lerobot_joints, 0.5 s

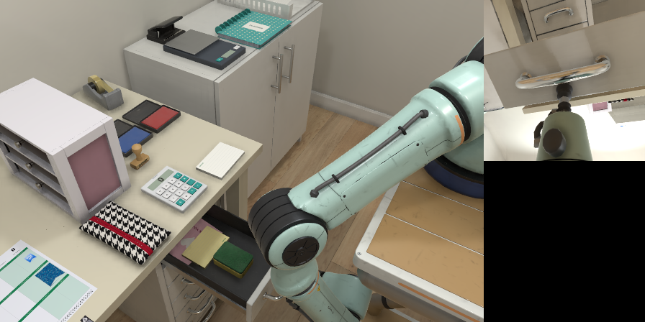R joints -54 112 8 95 50 -93 17, 546 98 577, 94 1 -34, -1 100 0, 40. Camera 321 601 1458, 40 -62 -68, -84 -54 0
{"j1.pos": -54.3, "j2.pos": 112.4, "j3.pos": 7.6, "j4.pos": 95.3, "j5.pos": 50.2, "j6.pos": -93.4, "j7.pos": 17.2, "grip.pos": 100}

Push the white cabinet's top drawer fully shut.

{"j1.pos": -47.7, "j2.pos": 108.5, "j3.pos": -0.5, "j4.pos": 89.5, "j5.pos": 44.1, "j6.pos": -82.5, "j7.pos": 13.6, "grip.pos": 100}
